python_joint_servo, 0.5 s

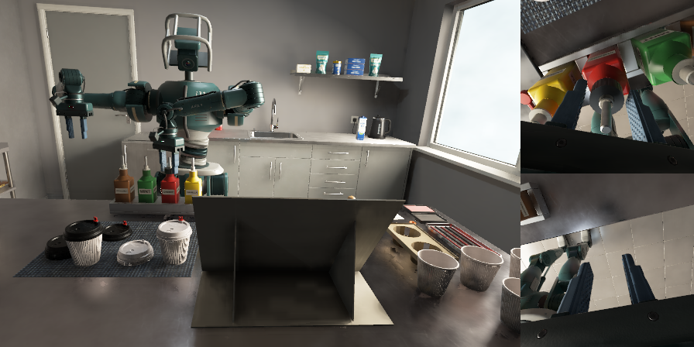R joints 115 95 -94 131 -77 107 38, 278 -379 262, 0 0 -100, 1 -100 0, 36. L joints 102 11 -104 104 98 -77 58, 369 -22 164, 0 0 -100, -54 -84 0, 47. Torso joints 507. Base. Camera 1460 233 467, -96 7 -27, 6 100 5
right.servo_j([2.009, 1.663, -1.638, 2.293, -1.350, 1.874, 0.657])
right.gripper.move(0.036)
left.servo_j([1.773, 0.195, -1.807, 1.821, 1.717, -1.337, 1.010])
left.gripper.move(0.047)
torso.move(0.507)
base.move(0.000, 0.000, 0.000)

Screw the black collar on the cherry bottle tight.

right.servo_j([2.010, 1.663, -1.636, 2.293, -1.347, 1.877, 0.657])
left.servo_j([1.828, 0.181, -1.860, 1.820, 1.767, -1.285, 2.103])
torso.move(0.506)
